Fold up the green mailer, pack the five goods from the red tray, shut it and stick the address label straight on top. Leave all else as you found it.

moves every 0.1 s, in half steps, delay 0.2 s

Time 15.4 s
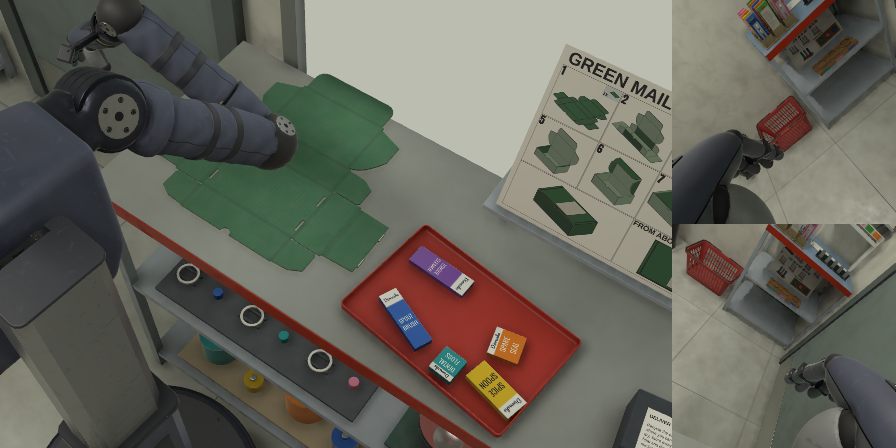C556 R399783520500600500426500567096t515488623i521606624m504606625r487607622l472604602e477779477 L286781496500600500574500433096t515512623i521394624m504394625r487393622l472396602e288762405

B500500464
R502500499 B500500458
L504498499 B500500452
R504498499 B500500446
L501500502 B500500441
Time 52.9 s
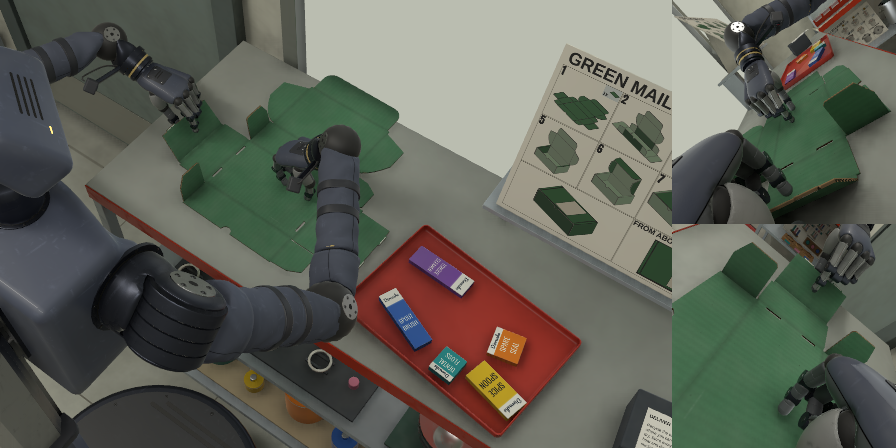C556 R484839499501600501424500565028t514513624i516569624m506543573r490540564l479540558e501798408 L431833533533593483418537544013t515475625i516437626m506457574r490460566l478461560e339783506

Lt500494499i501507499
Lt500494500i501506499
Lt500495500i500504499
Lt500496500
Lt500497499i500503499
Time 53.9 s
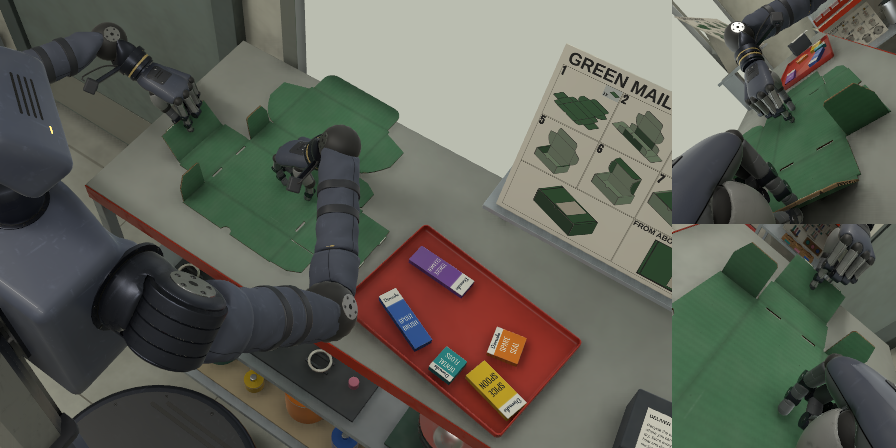C556 R484839499501600501424500565028t514513624i516569624m506543573r490540564l479540558e501798408 L431833533533593483418537544000t515463624i517449626m506456573r490460565l479461558e339783506

L507486502502500506500m500500497r500500497l500500498e495484509
L516464496506500510500t502484494m500500497r500500497l500500498e494470517
L531446486510500520500m500500497r500499497l500500498
L544438476515500528500
L557440465517500532500m500500497r500499498l500499498
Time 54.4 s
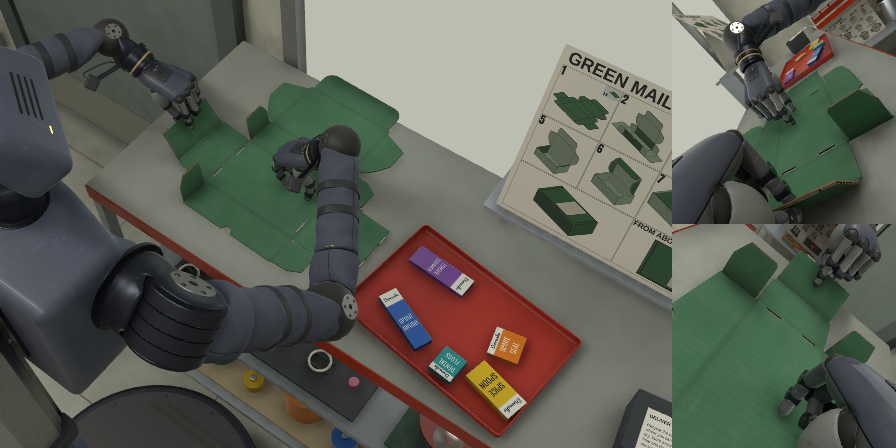C556 R484839499501600501424500565028t514513624i516569624m506543573r490540564l479540558e501798408 L432829532530594484417534545000t515462624i517450625m506456568r490460560l479460555e338780508

L566448455518500534500
L568464449518500534500
L567480452519500531500m500499498r499499499l500499499
L559496458515500526500
L549504466510500520500
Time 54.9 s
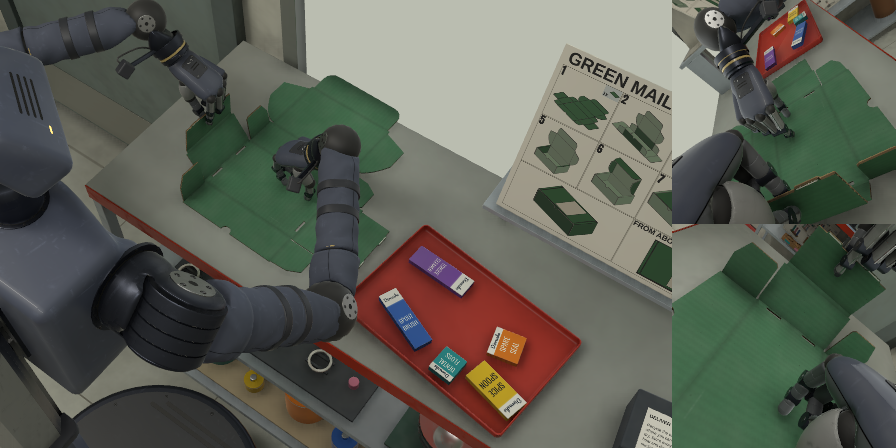C556 R484839499501600501424500565028t514513624i516569624m506543573r490540564l479540558e501798408 L445815522501600499412501548000t515462624i517449625m506456564r490459557l478459552e350771516

L529508482504500511500t503485495r500499499
L512508497501500502500
L479508523494500490500
L450510548485500478500t502488496i502514495
L434518562479500469500t501495499i501505498
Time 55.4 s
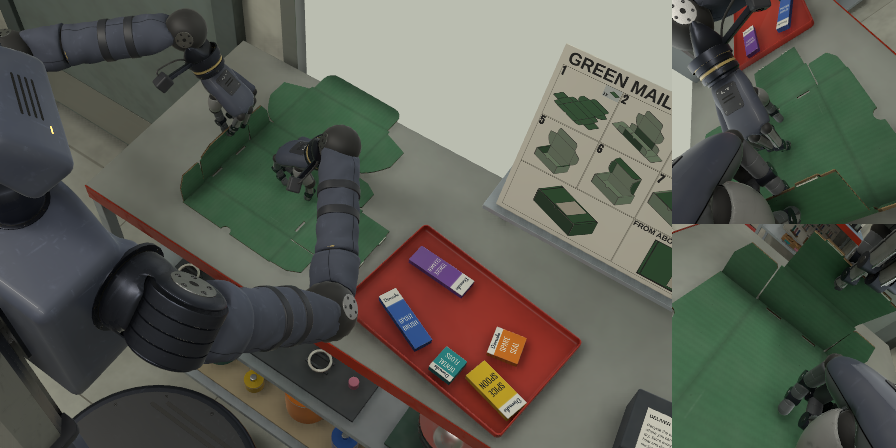C556 R485839499501600501424500565028t514513624i516569624m506543573r490540564l479540558e501798408 L454814515486599509413484547000t514462624i517450625m506455563r490458556l478458551e364769518

R500534496 L437526564479500468500t500501500i500499500e413514481
R507502491 L455526550483500474500t500502500i500498500
R515464483499504503500 L474518532491500482500t500500499i500501500
R521446483501516502500t500499500i500506500r500500501 L490478517496500491500t500501500i500499500
R525452482501530502500t500499500i500502500m500500501l500499501 L498432505t500503500i500497500
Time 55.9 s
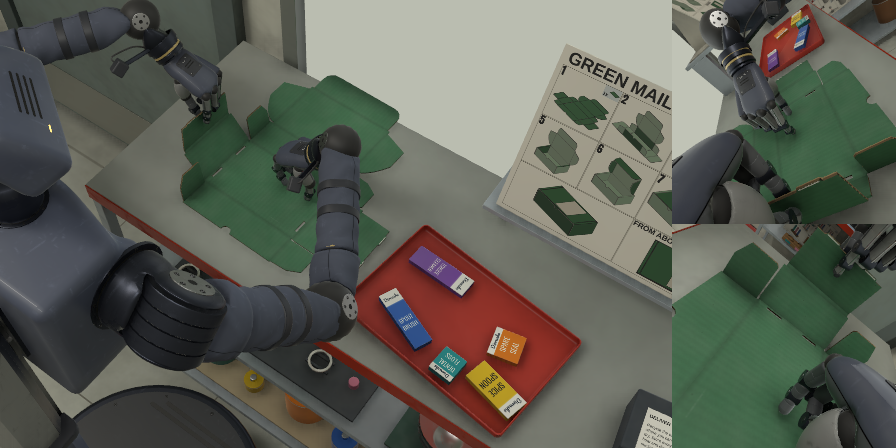C556 R485839498501600500424501565029t515514624i515573625m506543573r490540564l479540558e502798407 L441818526510599495413511547000t515464624i517448626m506455563r490458556l478458551e344772514

R529468480500536500500t500495500i500505500r500500502 L518420480505506507500t500513500i498485499m500501505r500501502l500501503
R536476482500536500500t500498500i500503500m500500501r500500501 L539440452508510514500t500506501i498487500m500501506r500503503l500501504
R543480483500536500500t500494500i500506500 L559472436508512516500t500508501i498488499m500500506r500502506l500501503
R546482480500538500500t500497500i500502500 L563498432507508512500t501511500i500487499m500500503r500501504l501502503
R546482480500536500500t500495500i500505500e505508470 L561518431505506507500t501516500i500484500m500500502r500500503l501501504e560506504
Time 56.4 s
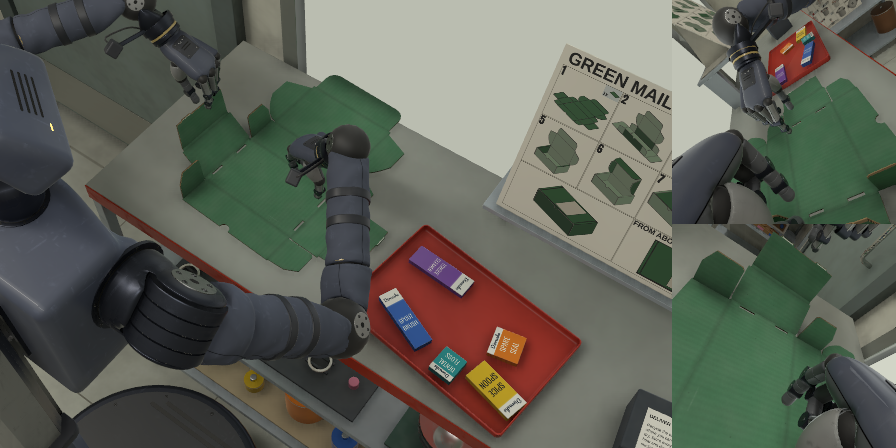C556 R492828494500600500442500582036t515511624i515582625m506543574r490540566l478539559e506798399 L443805524509600495414510551010t514472624i515438626m506456567r490459558l478459554e347768516

R543484479500536500500i500503500 L556532435504504505500t500511500m500500502r500500502e556512500
R539490480500536500500t500496500i500505500 L553548445503502503500t500505500m500500504r500500502e555520493
R540492482500536500500i500503500 L549556455501502504500m500500504r500500502l501500502
R536498482499536498500t500495500i500505500 L532540472501502502500r500500502
R531502481498536494500i500503500 Lr500500502
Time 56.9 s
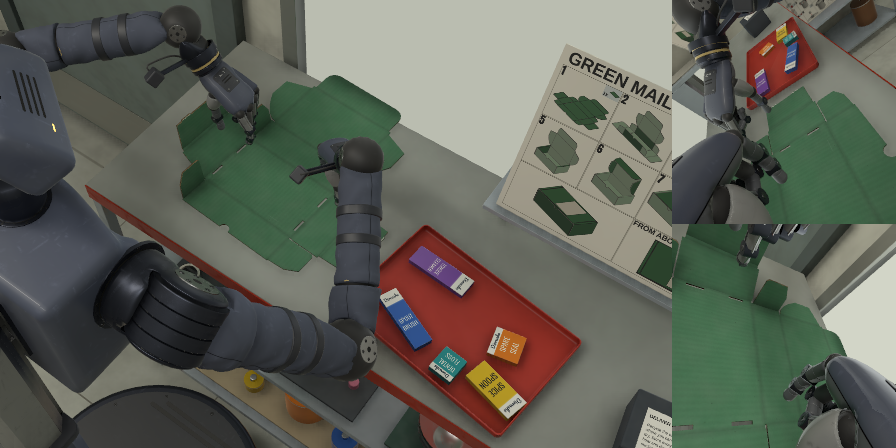C556 R504823489500600500473499596045t515506624i515588625m506543574r490540566l478539559e508800391 L460810507501600500417501556033t515487625i515421626m506456572r490460563l478461558e363771517

R526504479497536493500t500494500i500506500 L500502500
R526504479496536491500t500496500i500503500
R525508477494534491500t500493500i500506500
R525508477494534491500t500496500i500503500
R523512476496536491500t500494500i500506499
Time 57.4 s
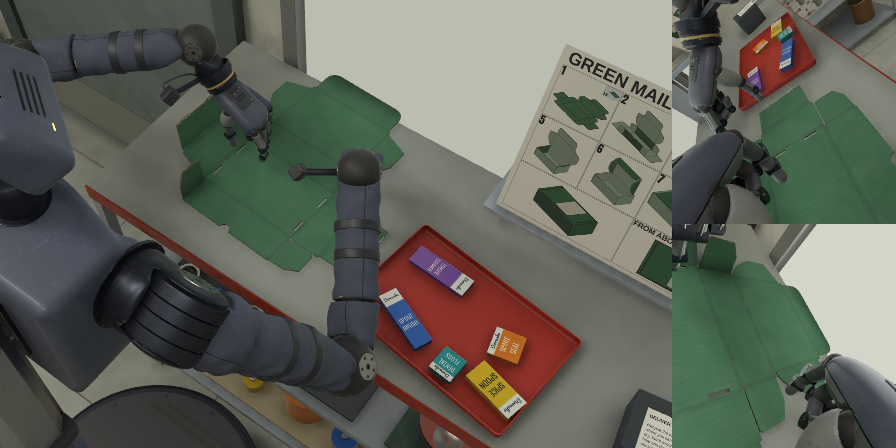C556 R513824483504600498507501600056t515499624i515596626m506543574r490540566l478539559e507802385 L464815504500600500417500556034t515487625i515420626m506456574r490460566l479461560e367773516

R519514477496536491500t500497500i500503500
R516516476496534491500t500494499i500506499
R516518476496532491500i501504499
R510512483498522494500
hold
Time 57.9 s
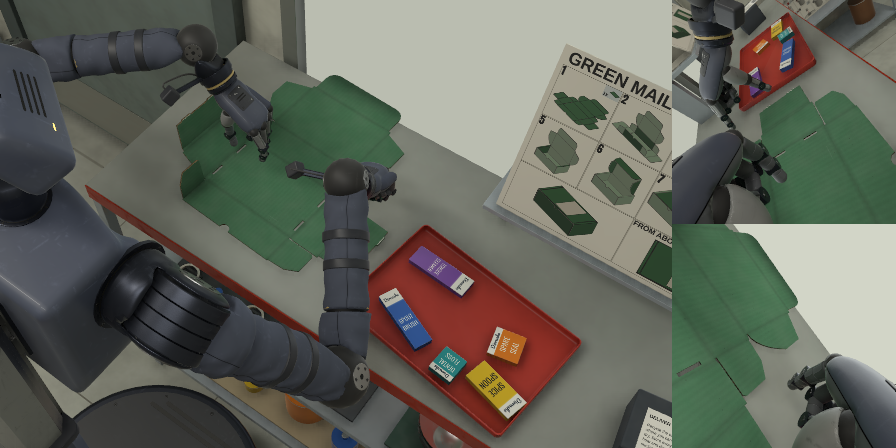C556 R519827477510599493539503592067t515491624i515603625m506543574r490540566l478539559e504804382 L464815504500600500417500556034t515487625i515420626m506456574r490460566l479461560e367773516

hold
hold
hold
hold
L499498496
L496496495
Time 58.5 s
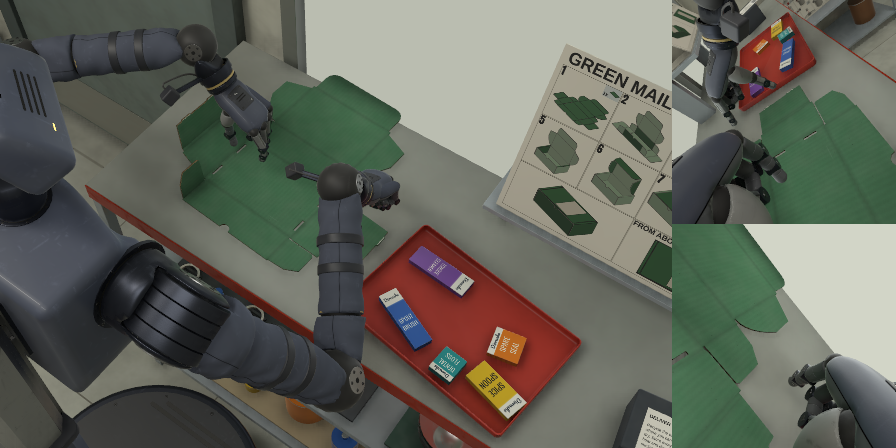C556 R521828475512599491548503588072t515488623i515606624m506543574r490540566l478539559e503805382 L464815504500600500417500556034t515487625i515420626m506456574r490460566l479461560e367773516

L497496497
hold
hold
hold
Rt511506502i501504498m500500504
Rt543532499i503512495m499505524r500498510l501499503
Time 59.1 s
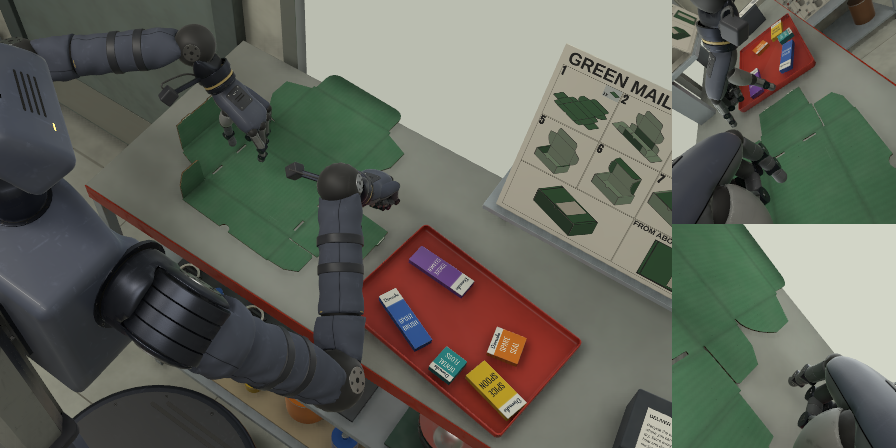C556 R521828475512599491547503588072t515488623i515606624m506543574r490540566l478539559e503805382 L463815503500600500417500556034t515487625i515420626m506456574r490460566l479461560e367773516

Rt559563484i507528484m497543550r497519544l498504523
Rt545586463i510535474m495596533r493568551l489534544
Rt501587453i508524480m495600503r493600521l484572531
Rt480558466m503566478r496580493l483579500
Rt484523487m504513492r499538482l489544488
